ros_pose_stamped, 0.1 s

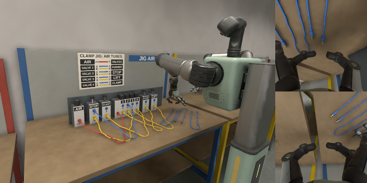R 471 -368 186, 9 -1 -100, 0 100 -1, 24, tips 0 -22 129, 23 103 128, 0 20 130, -23 103 129. L 567 -135 72, 10 -25 -96, 84 53 -5, 25, tips 0 22 128, 23 -102 129, 0 -20 131, -23 -103 129. Base. Camera -400 934 527, 80 -55 -25, -55 -83 4
right_pose: {position: {x: 0.4714, y: -0.3677, z: 0.1864}, orientation: {x: 0.000, y: 0.999, z: -0.003, w: 0.047}}
right_gripper: {position: 0.0245}
right_thumb: {thumb_x: 0.0000, thumb_y: -0.0221, thumb_z: 0.1287}
right_index: {index_x: 0.0230, index_y: 0.1032, index_z: 0.1283}
right_middle: {middle_x: 0.0000, middle_y: 0.0201, middle_z: 0.1302}
right_ring: {ring_x: -0.0230, ring_y: 0.1029, ring_z: 0.1289}
left_pose: {position: {x: 0.5669, y: -0.1353, z: 0.0716}, orientation: {x: 0.476, y: 0.869, z: -0.087, w: 0.104}}
left_gripper: {position: 0.0248}
left_thumb: {thumb_x: 0.0000, thumb_y: 0.0220, thumb_z: 0.1285}
left_index: {index_x: 0.0230, index_y: -0.1022, index_z: 0.1294}
left_middle: {middle_x: 0.0000, middle_y: -0.0205, middle_z: 0.1308}
left_ring: {ring_x: -0.0230, ring_y: -0.1026, ring_z: 0.1292}
base: {forward: 0.0000, left: 0.0000, turn_left: 0.000}

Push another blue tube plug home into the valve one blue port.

right_pose: {position: {x: 0.4714, y: -0.3678, z: 0.1863}, orientation: {x: 0.000, y: 0.999, z: -0.003, w: 0.047}}
right_gripper: {position: 0.0244}
right_thumb: {thumb_x: 0.0000, thumb_y: -0.0222, thumb_z: 0.1285}
right_index: {index_x: 0.0230, index_y: 0.1030, index_z: 0.1285}
right_middle: {middle_x: 0.0000, middle_y: 0.0200, middle_z: 0.1303}
right_ring: {ring_x: -0.0230, ring_y: 0.1037, ring_z: 0.1281}
left_pose: {position: {x: 0.5674, y: -0.1342, z: 0.0657}, orientation: {x: 0.475, y: 0.869, z: -0.091, w: 0.102}}
left_gripper: {position: 0.0253}
left_thumb: {thumb_x: 0.0000, thumb_y: 0.0224, thumb_z: 0.1289}
left_index: {index_x: 0.0230, index_y: -0.1023, index_z: 0.1293}
left_middle: {middle_x: 0.0000, middle_y: -0.0205, middle_z: 0.1309}
left_ring: {ring_x: -0.0230, ring_y: -0.1029, ring_z: 0.1295}
base: {forward: 0.0000, left: 0.0001, turn_left: 0.000}
